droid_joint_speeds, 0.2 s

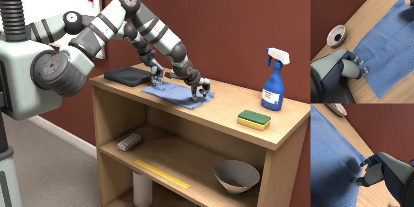R joints 133 1 -32 102 -29 17 -3, 592 -353 900, 21 -1 -98, 97 -9 21, 25, tips 13 13 105, 13 66 106, 5 36 62, -8 34 55. L joints 113 -19 48 46 44 -32 -8, 586 -123 901, -29 -18 -94, -95 11 28, 0, tips 13 -33 102, 14 -46 103, 6 -38 54, -9 -36 48. Torso joints 653. Camera -395 -964 1361, 70 60 -39, 65 -76 1

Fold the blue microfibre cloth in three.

[0.00, 0.00, 0.00, 0.00, 0.00, 0.00, 0.00, 0.69, 0.000, 0.000, 0.000, 0.000, 0.000, 0.000, 0.000, 0.000, 0.000, 0.000, 0.000, 0.000, -0.12, -0.13, -0.18, -0.34, -0.03, -0.30, -0.06, 1.00, 0.000, 0.000, 0.000, 0.000, 0.000, 0.000, 0.000, 0.000, 0.000, 0.000, 0.000, 0.000, 0.000]
